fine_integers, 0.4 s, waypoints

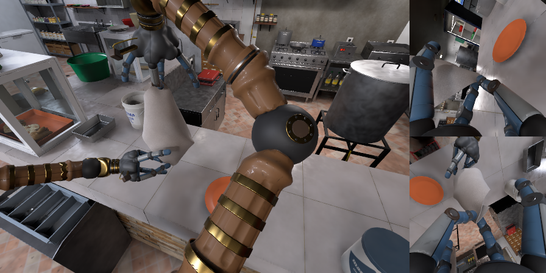R 670 -472 524, 33 -5 -94, 85 -41 33, 0, tips 0 -16 178, 116 0 177, 3 3 178, -116 0 177. L 634 -426 177, -17 -97 -17, -90 23 -37, 0, tips 0 9 183, 116 0 177, 0 -7 182, -116 0 177. Camera 88 -375 771, 70 -30 -65, -40 -92 -1
67043,-47228,52370,24327,15562,3773,0,0,-1629,17818,11563,2,17702,296,289,17817,-11580,2,17738,63372,-42558,17745,9373,-16917,12587,0,0,920,18255,11627,0,17678,33,-700,18243,-11588,0,17727

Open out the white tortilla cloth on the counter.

67048,-47204,52383,24332,15563,3773,0,0,-551,17207,11609,2,17621,22,-1350,16754,-11570,2,17745,63371,-42554,17744,9371,-16913,12592,25,0,-1072,17150,11518,0,17748,18,1773,16874,-11568,0,17740
